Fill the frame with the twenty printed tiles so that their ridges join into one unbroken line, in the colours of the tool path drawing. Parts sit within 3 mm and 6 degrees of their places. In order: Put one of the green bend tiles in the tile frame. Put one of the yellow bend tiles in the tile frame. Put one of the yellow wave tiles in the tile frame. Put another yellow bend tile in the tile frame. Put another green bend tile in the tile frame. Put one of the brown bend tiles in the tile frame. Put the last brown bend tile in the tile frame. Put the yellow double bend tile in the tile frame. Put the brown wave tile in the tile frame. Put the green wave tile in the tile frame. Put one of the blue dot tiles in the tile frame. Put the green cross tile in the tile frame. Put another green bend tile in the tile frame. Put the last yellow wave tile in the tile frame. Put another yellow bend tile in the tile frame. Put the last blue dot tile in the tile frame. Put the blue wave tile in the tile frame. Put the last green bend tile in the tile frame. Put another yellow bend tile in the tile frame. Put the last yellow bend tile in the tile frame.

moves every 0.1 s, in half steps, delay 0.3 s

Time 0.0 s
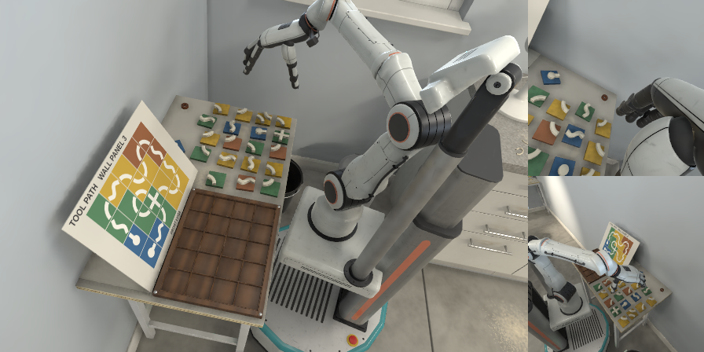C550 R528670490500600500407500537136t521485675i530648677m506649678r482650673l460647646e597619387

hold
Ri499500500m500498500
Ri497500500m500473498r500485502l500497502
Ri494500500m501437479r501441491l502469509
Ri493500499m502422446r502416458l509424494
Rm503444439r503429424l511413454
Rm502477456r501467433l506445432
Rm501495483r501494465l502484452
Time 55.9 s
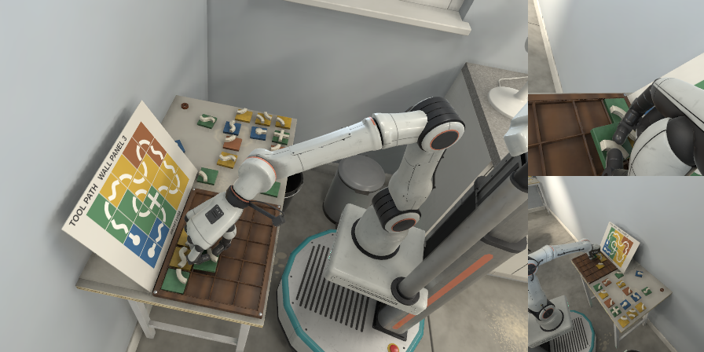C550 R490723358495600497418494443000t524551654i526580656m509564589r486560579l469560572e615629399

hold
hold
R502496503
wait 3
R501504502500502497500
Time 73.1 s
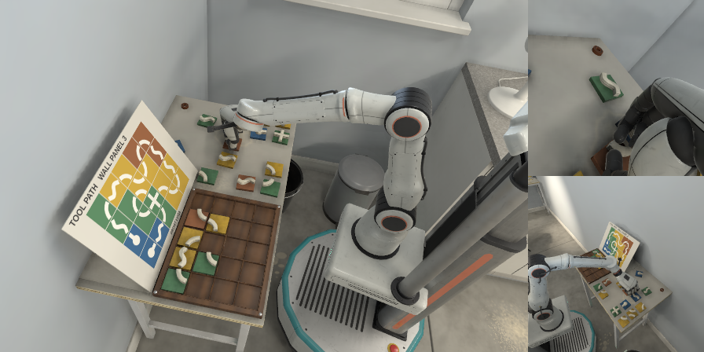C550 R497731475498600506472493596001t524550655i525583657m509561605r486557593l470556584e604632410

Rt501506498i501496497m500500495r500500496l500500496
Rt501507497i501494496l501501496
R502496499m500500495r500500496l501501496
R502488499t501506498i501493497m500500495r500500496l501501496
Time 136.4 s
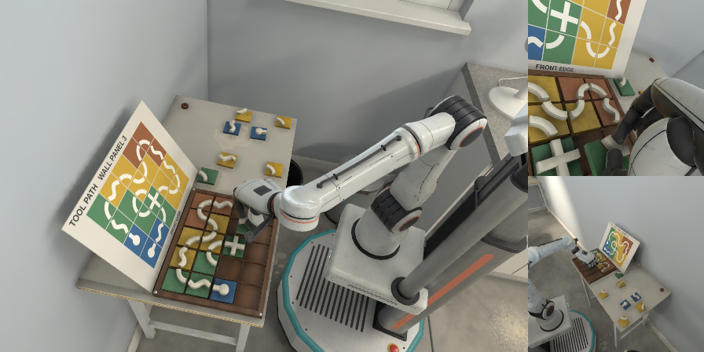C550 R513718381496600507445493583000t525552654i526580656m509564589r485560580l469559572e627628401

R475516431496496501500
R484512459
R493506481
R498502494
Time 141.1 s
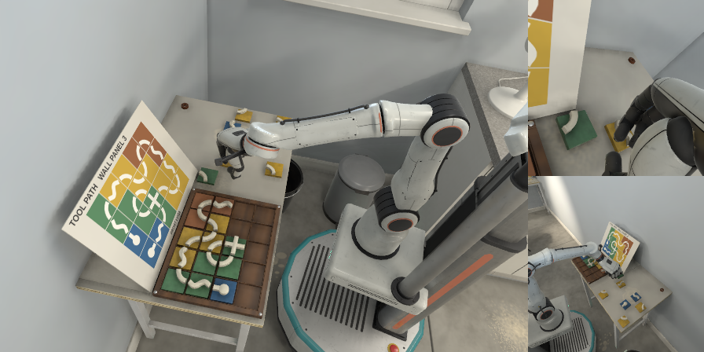C550 R499720437498600504456496590006t525547655i525587656m509562605r486557594l470556584e619628402

R499512528
R500508513
hold
hold
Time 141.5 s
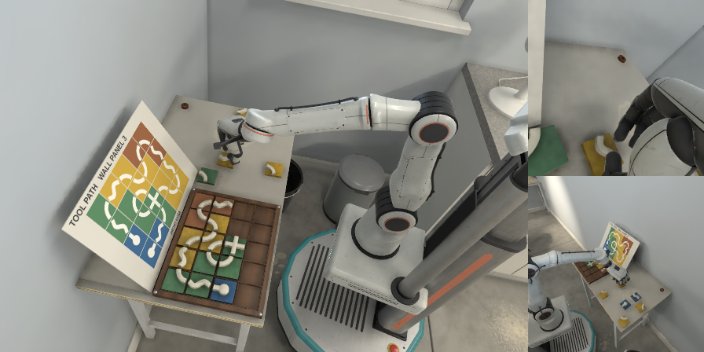C550 R498724452498600504458495591006t525547655i525587656m509562605r486557594l470556584e615629404

hold
R502498499
hold
R502498499
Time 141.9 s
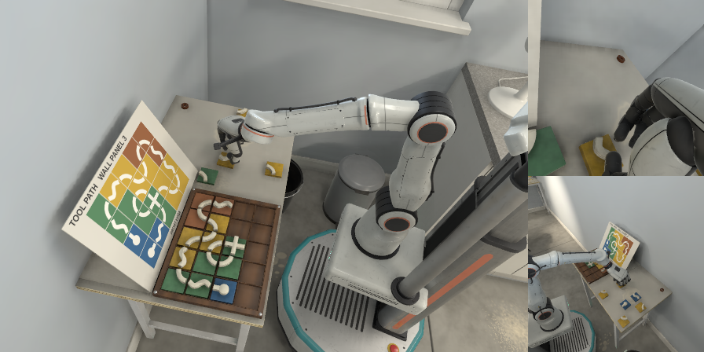C550 R498725453498600506458494591006t525547655i525587656m509562605r486557594l470556584e614629404

R502498499
R502498499
hold
hold
R501508502
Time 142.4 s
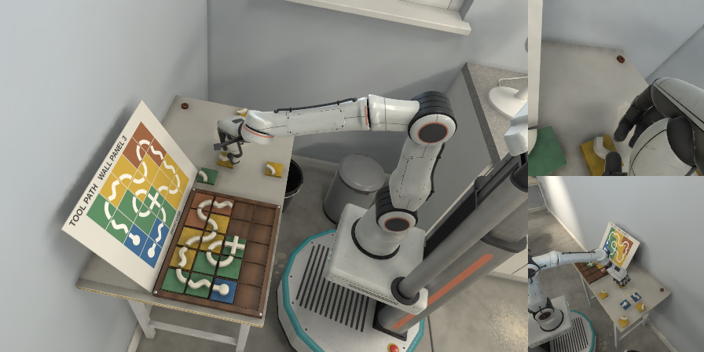C550 R498725453497600506459494591006t525547655i525587656m509562605r486557594l470556584e614629404

R501518502
R503522500
R503522500
R503518500
R501514502t500503500i500498500
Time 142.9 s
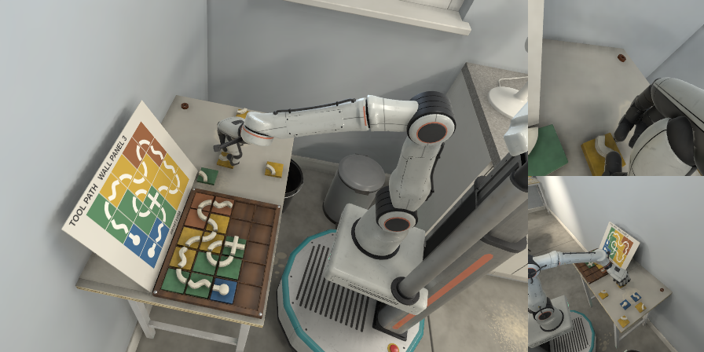C550 R498727453498600506459494591006t525547655i525587656m509562605r486557594l470556584e613629404

R501506502t500505500i501495500
R503504500
Rt499504500i500495500
Rt500498500i500495500
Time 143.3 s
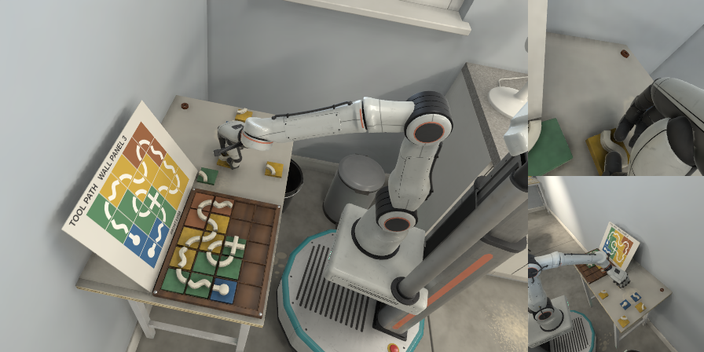C550 R498731453497600506459494591006t525547655i525586656m509562605r486557594l470556584e612629405

Rt500500499i500498499r500500499
Rt501503497i501496497m500500496r500500496l500501497
Rt501507496i501495496l501500496
Rt501506497m500500495r500500496l501501496
R500496500t501507498i501495498m500500495r500500496l501501496
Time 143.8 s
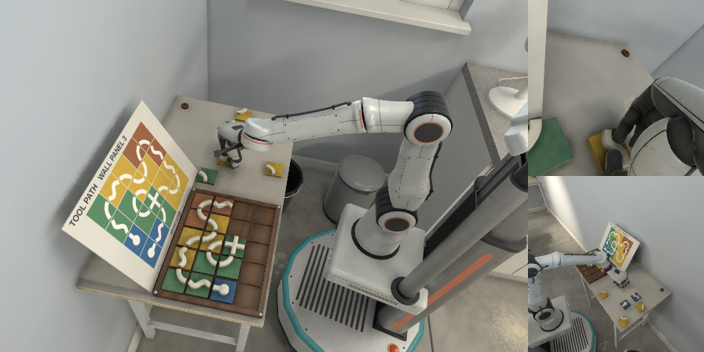C550 R498731453497600506459494591000t524550655i526581657m509562605r486557594l470556584e612629405

R500488500r500500496
R500476500m500500496r500501496l500501497
R502462499i501494498m500500496r500501496l500501497
R505454494
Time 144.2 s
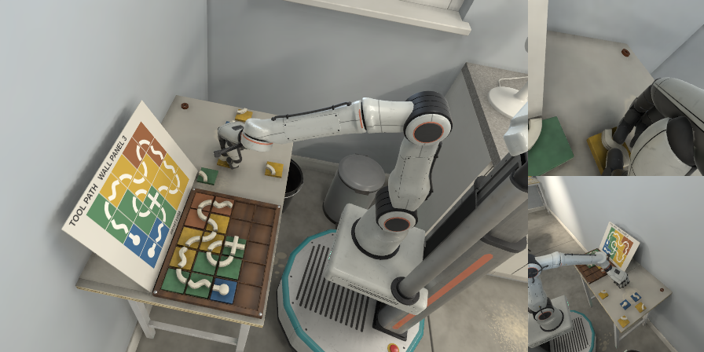C550 R498732453497600506459494591000t525551653i526580655m509562599r486557589l470557580e612630405

R509454475i501493497m500500496r499501496l500501497
R516458455t501507497m500500496l500501497
R524472426500498500500
R531486400500496500500m500501497r500502498
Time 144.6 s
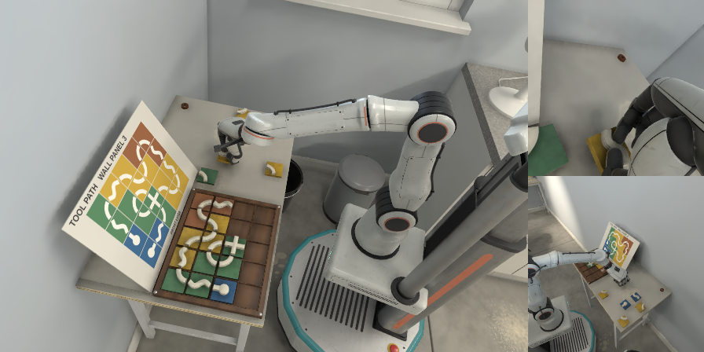C550 R498725452497600506459494591000t525552654i526580656m509562594r486558584l470558576e614629404

R536498386499496498500
R538502382499494498500
R538508382m500501500r499502499
R536510389496496498500
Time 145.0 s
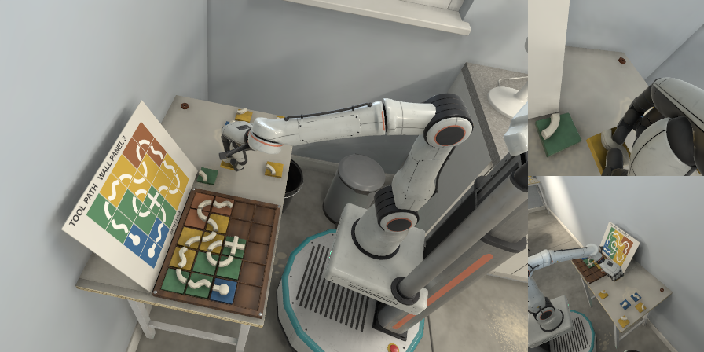C550 R502718437496600506457493590000t525552654i526580656m509563590r486559581l469559573e623628402

R531514406496496498500
R524514426498496497500
R516512455
R508508478
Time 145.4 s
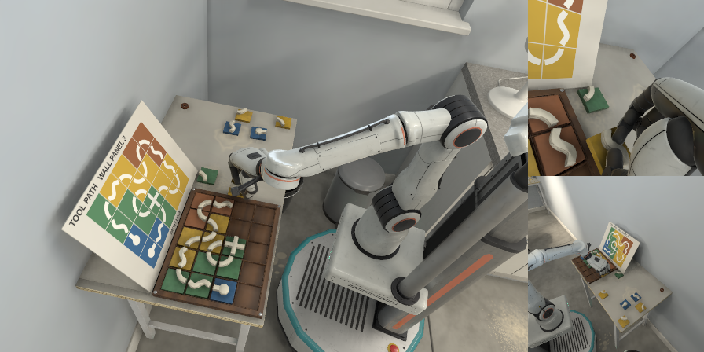C550 R510720412496600507455492589000t525552654i526580656m509564589r485561580l469559573e629628402

hold
hold
R501500502
hold
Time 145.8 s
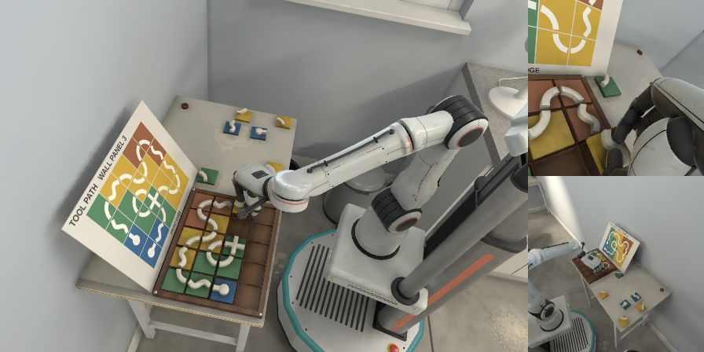C550 R513722400496600507453492588000t525552654i526580656m509564589r485561580l469559573e628628401

R501500502497500500500
R501504502496502501500
R502510503496502501500
R502516503496502501500
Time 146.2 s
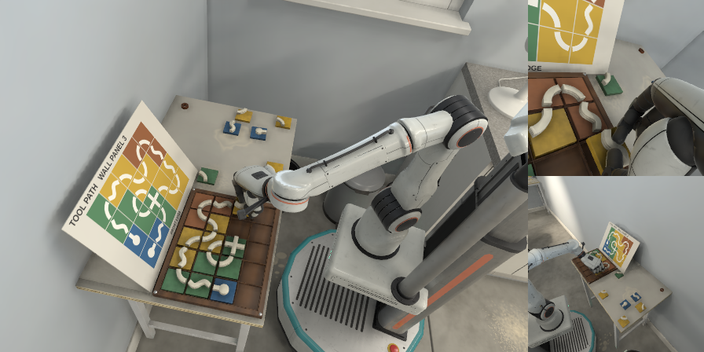C550 R513723400497600506453493588000t525552654i526580656m509564589r485561580l469559573e628628401

R502518503
R501516502
R501514502
R501510502
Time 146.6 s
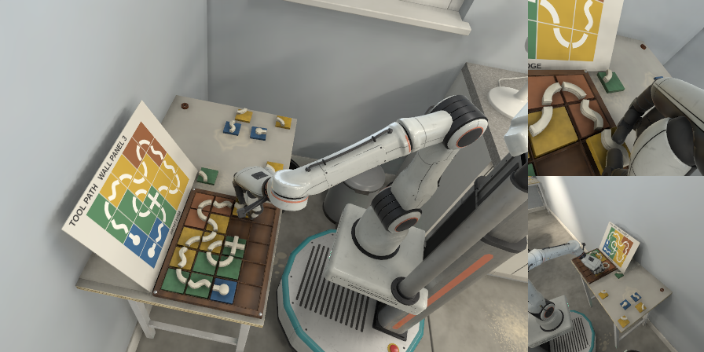C550 R513725400497600503454496589000t525552654i526580656m509564589r485561580l469559573e628628401

R501506502t501505498i501495498
R500504503t500502499i500498499
R498504507t500499500i500501500
Rt500498500
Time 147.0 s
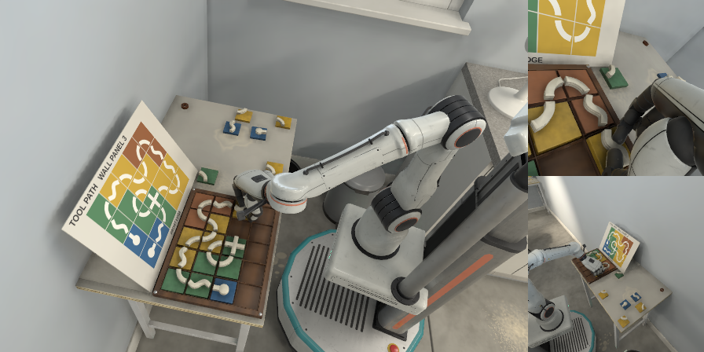C550 R513728400497600503454496589000t525552654i526580656m509564589r485561580l469559573e627628401

Rt500498500i500502500
Rt500498500i499503500
Rt500497500i499504500
Rt500497500i499504500
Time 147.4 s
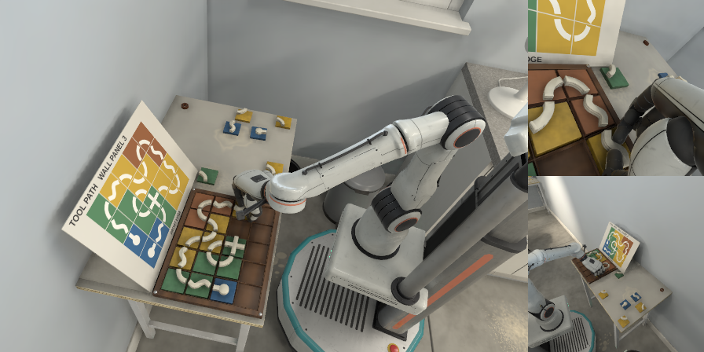C550 R513729401496600503454496589002t525550654i526581656m509564589r485561580l469559573e626628401

Rt500497500i500503500
R501492502i500502500
R501484502500502500500
R503470508500504500500t500501500m500499505r500498503l501498503
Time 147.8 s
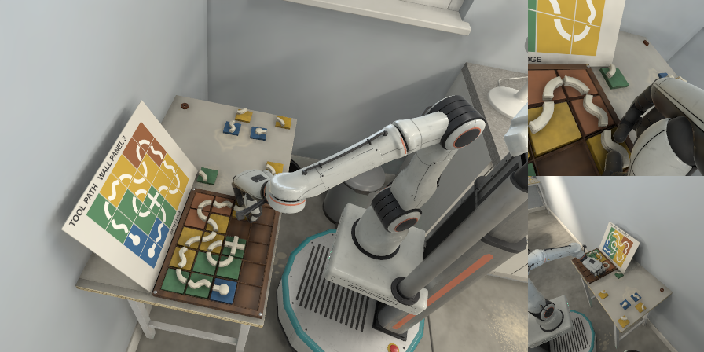C550 R513729401496600503454496589006t524547654i525585656m509564589r485561580l469559573e626628401

R507462519500508500500m500499508r501496505l501497504
R513460543500516500500t500501501m500499508r500497509l501497508
R520466565500526500500i500500501m500500509r500499506l500499505
R528478589502534499500m500500503r500500504
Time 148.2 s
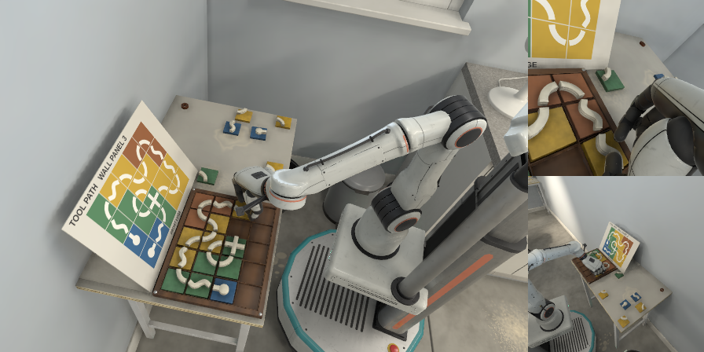C550 R513725402496600503456496590008t524546654i525587656m509563592r485560581l469558574e628628401

R532488604502540499500m500500503r500500503l501500502
R533496611502544499500m499500503r500500503l501500502
R533498611503544498500r500500503l501500502
R534500613505544496500m500500503r500500503l500500503
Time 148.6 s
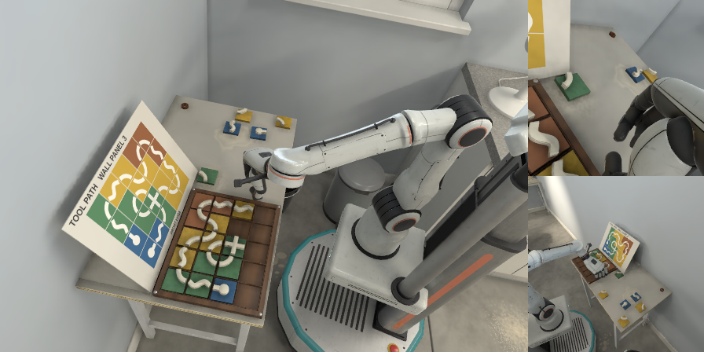C550 R518719418497600503476496597007t525546655i525587657m509563600r486557589l469556580e631628402

R535498614506546498500m500500502
R535500614504546499500
R535502614503546498500m500500501
R537502613503544498500
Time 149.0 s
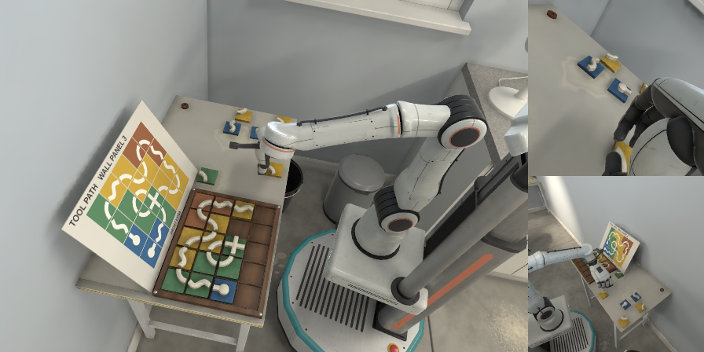C550 R526718442499600504509497600007t525546655i525587657m509562604r486557593l470556584e629628402

R536502611505544496500
R536504611505544496500m500500501
R536506609503544498500
R536510609503544498500
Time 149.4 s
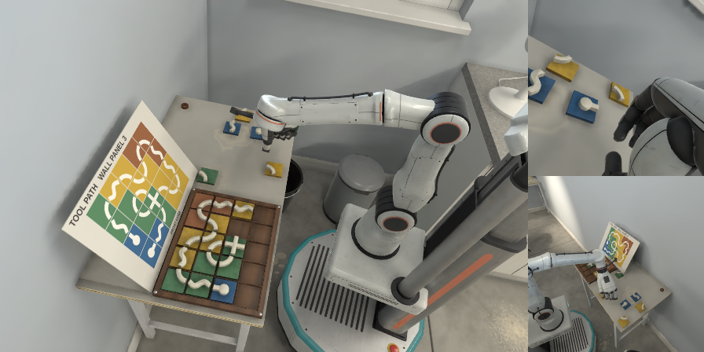C550 R534718466501600503542497591007t525546655i525587657m509562605r486557593l469556584e622628403

R532516604503542498500
R528520592503536498500
R523520568503526498500
R514516545504516499500
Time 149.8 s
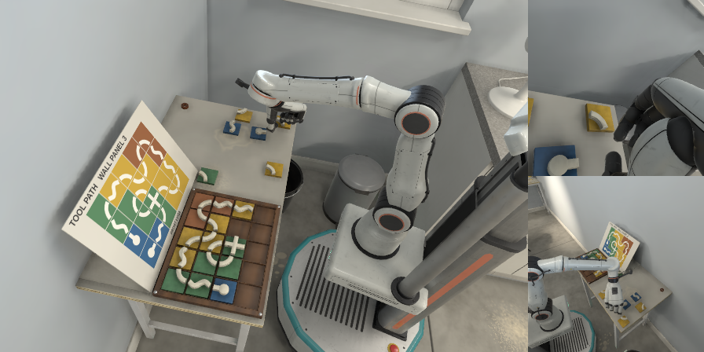C550 R542720490503600503569496572007t525546655i525587657m509562605r486557593l469556584e610630411

R507510522504508499500
R502504506
hold
hold
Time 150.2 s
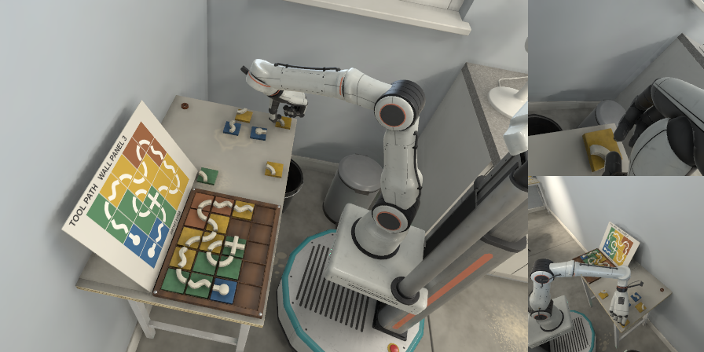C550 R546724503505600503581495559007t525546655i525587657m509562605r486557593l469556584e602634420

hold
R502508499
R502518499
R500522500
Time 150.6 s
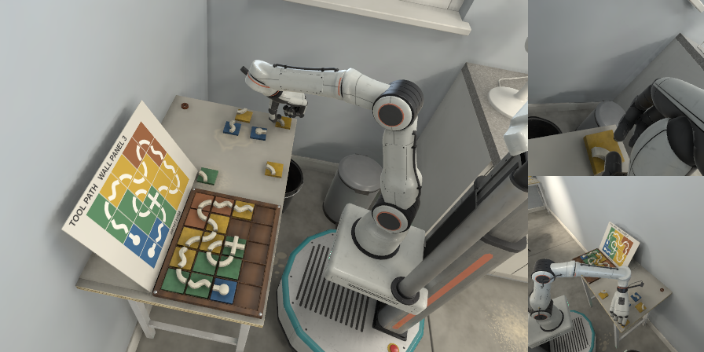C550 R546725503505600504581494558007t525546655i525587657m509562605r486557593l469556584e601634421

R500520500
R500518500
R502512499t500503500i500497500
R502508499t500505500i500494500
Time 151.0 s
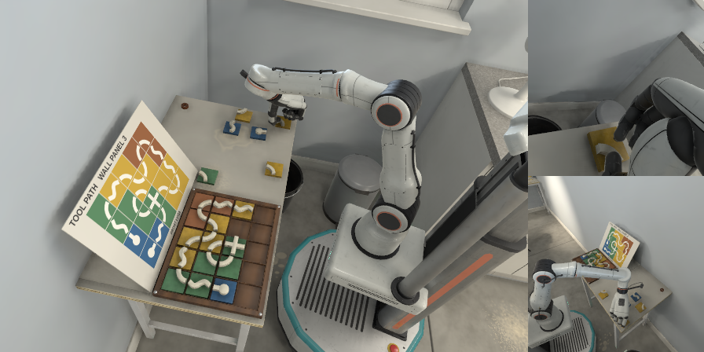C550 R546729503505600504581493558007t525546655i525587657m509562605r486557593l469556584e600635421

R502504499
Rt500499500i501494500
Ri501494500
Rt500501499i500498499m500500499
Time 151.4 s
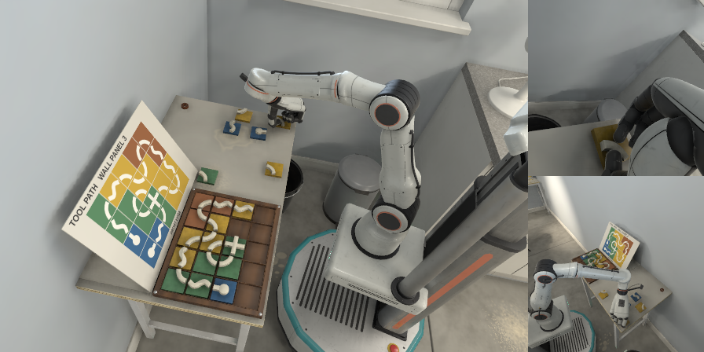C550 R546731503505600504581493558001t525550655i525583657m509562605r486557593l469556584e599635422

Rt500505497i500497497m500500496r500500497l501500497
Rt501509496i501496496m500499495r500500496l501501496
Ri501495497m500500495r500500496
Ri501494498m500500495r500500496l501501496
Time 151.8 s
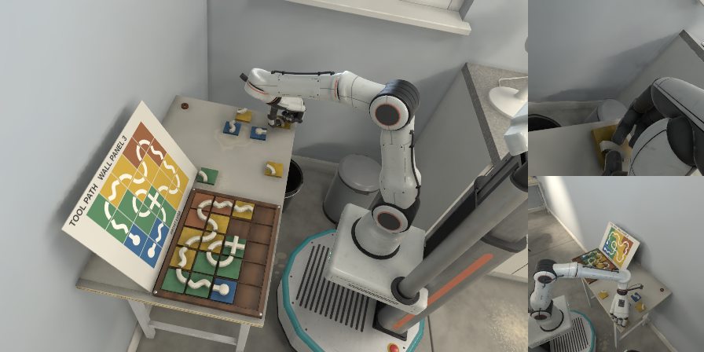C550 R546731503505600504581494558001t525549655i526580657m509562605r486557593l469556584e599635422

R502488499t501507498m500500496r500500496
R502476499i501494497m500500496r500501496l501501497
R500464497m500500496r500501496l500501497
R499454493500498500500
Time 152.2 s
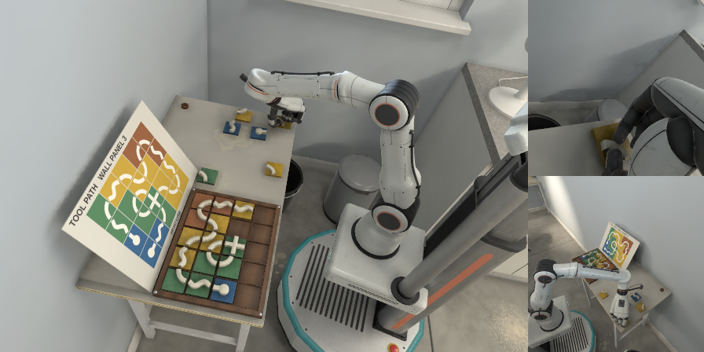C550 R546732503505600504581493558000t525551654i526580656m509562598r486557588l470557579e599635422

R495452474500492500500m500500496r500501496l500501497
R489458450500482500500m500500496r500501496l500501497
R482472421500472500500
R476484397500464500500m500502498r499502498l500501498
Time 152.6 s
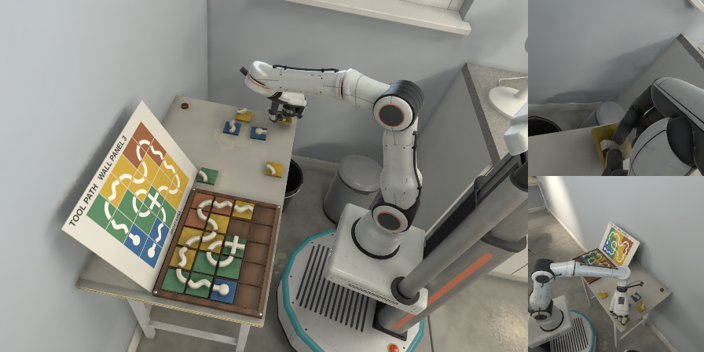C550 R546723502505600504580494559000t525551654i526580656m509562594r486558584l470558576e601634420

R474494384500458500500
R473498380500456500500
R471498378498456501500
R470498376497456500500
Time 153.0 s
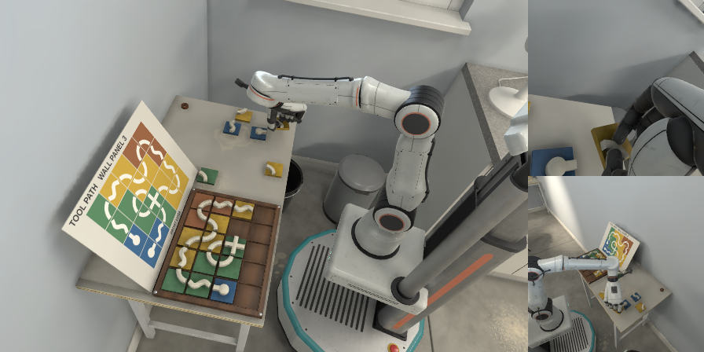C550 R541718483504600506564493577000t525551654i526580656m509563590r486560580l469559573e610630411

R469498378497456500500
R469500375496454501500
R469500378496454501500
R470498379496456501500
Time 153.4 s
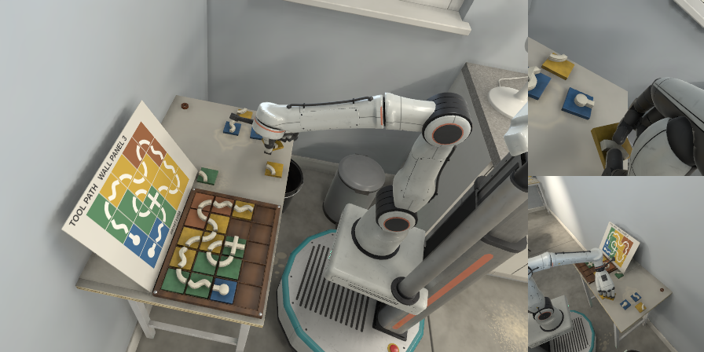C550 R534718457503600508535492593000t525551654i526580656m509564590r486560580l469560572e622628403

R468498380496456501500
R466498377496454501500
R467500379496454501500
R467502379493454501500
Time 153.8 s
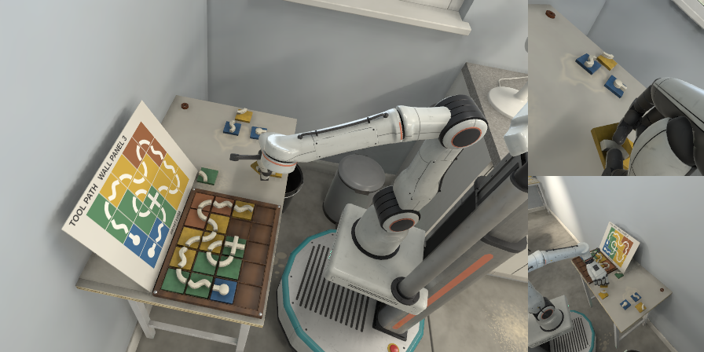C550 R526718430500600509501491600000t525551654i526580656m509564590r486560580l469560572e629628402

R467506379493456501500
R469510385496458501500
R473512402496464501500
R478512426496472501500
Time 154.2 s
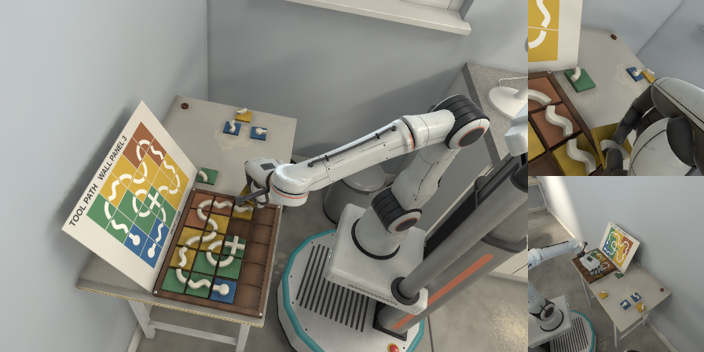C550 R518719403498600508467492594000t525551654i526580656m509564590r486560580l469560572e629628402

R487510454496482501500
R494506479496490501500
R498502494
hold
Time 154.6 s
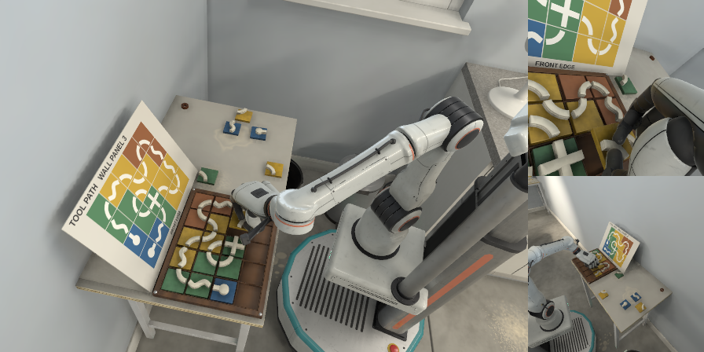C550 R513722383497600507445492583000t525551654i526580656m509564590r486560580l469560572e625628400

hold
R501498502498500501500
hold
R501502502498500501500
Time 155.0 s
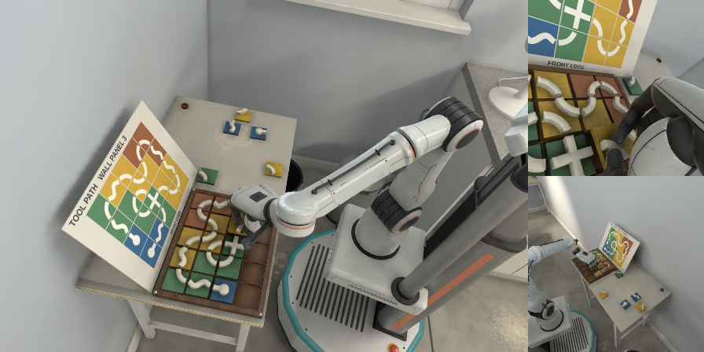C550 R512723382497600506443493582000t525551654i526580656m509564590r486560580l469560572e624628399

R501508504496502501500
R502514503494502499500
R501516502
R501516502
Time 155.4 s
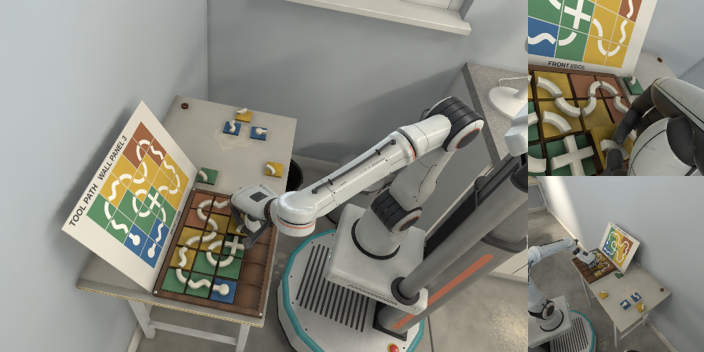C550 R512723382496600505443494582000t525551654i526580656m509564590r486560580l469560572e625628400

R503516500
R503512500
R501508502
R501508504t501503499i501497499
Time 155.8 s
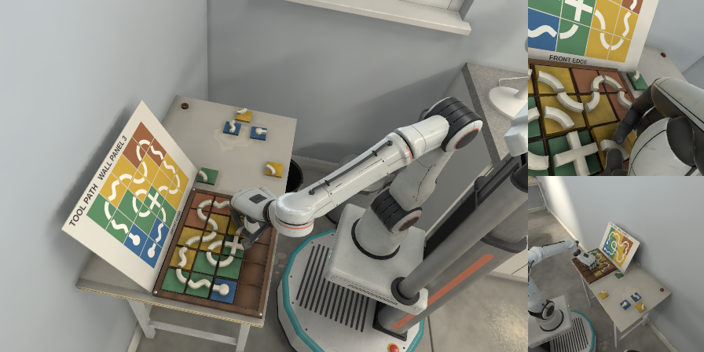C550 R512727382497600503444496583000t525551654i526580656m509564590r486560580l469560572e624628399

R498510507t500500501i500500501
R498506507t500499500i500501500
Rt500498500i499502500
Rt500498500i499503500
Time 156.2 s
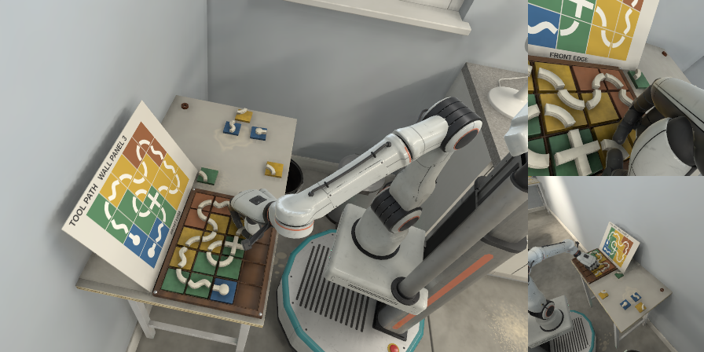C550 R512729382496600502444496583000t525551654i526580657m509564590r486560580l469560572e624628399

Rt500497500i499503500
Rt500496500i499504500
Ri499504500
R501496502t500497500
R501488502i500502501
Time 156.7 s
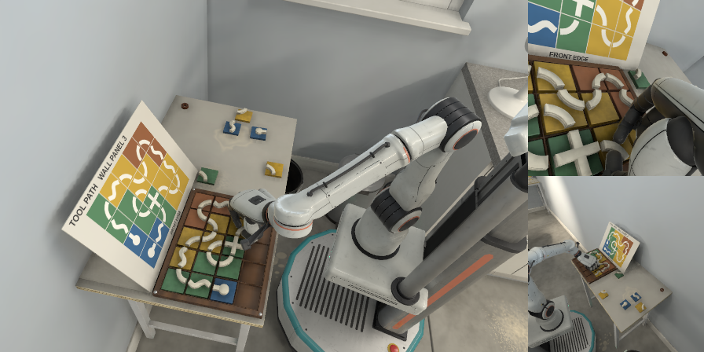C550 R512729383496600503444496583004t524548654i526582656m509564590r486560580l469560572e623628399

R501478504t500500501m500499502r500499502l500499502
R502468516500502500500t500502500m500499508r500498506l500500504
R505462536t500497501i499505500m500497510r500498505l500498505
R509462564500504500500t500494500i499507500m500498510r500498510l501497508
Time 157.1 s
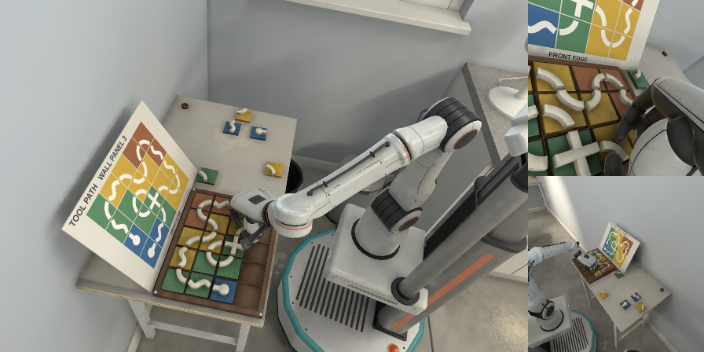C550 R512728383497600503444496583009t524545654i525586656m509564590r486560580l469560572e624628399

R513468591500506500500m499500508r500499507
R513482611502508499500r500499506l500500504
R513492624503508500500r500500503l501500502
R513498629503508500500m500500501l501500502
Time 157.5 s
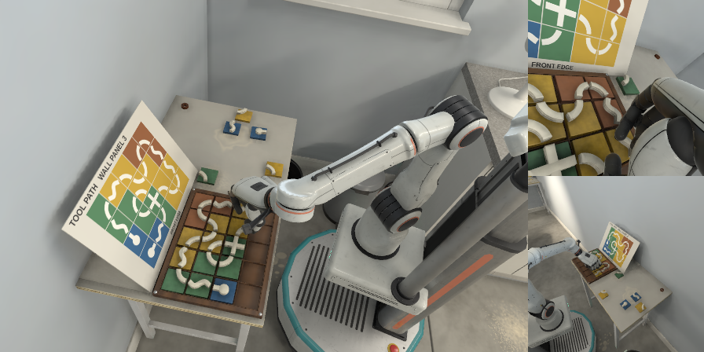C550 R513721390497600503445496584012t524542655i525591657m509561600r486558587l469557578e629628402

R513498631504508502500m500500501
R513498631504510502500l500499501
R515498630504510502500l500499501
R516498629506508501500
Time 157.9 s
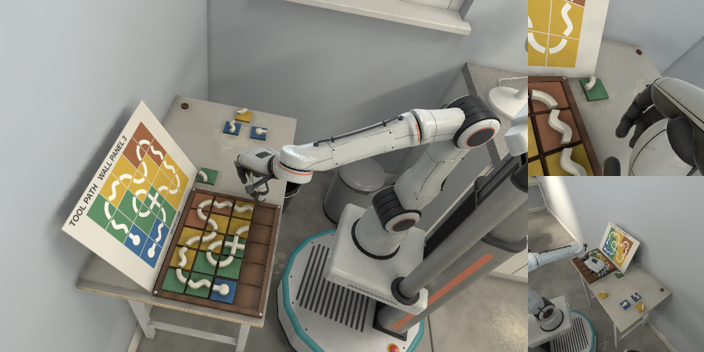C550 R516719416497600502450497586018t524539654i524594657m508562604r486557593l470556583e637628403

R516500632506508501500
R513502629506510501500
R515506627506510501500
R514512626506508501500
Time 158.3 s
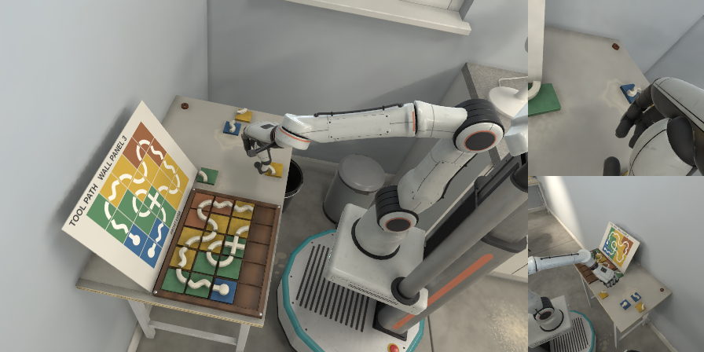C550 R519719445497600503455497589018t524539654i524594657m509562605r486557593l469555584e639628400

R511516615506508501500
R512520594506508501500
R510518568
R505514536
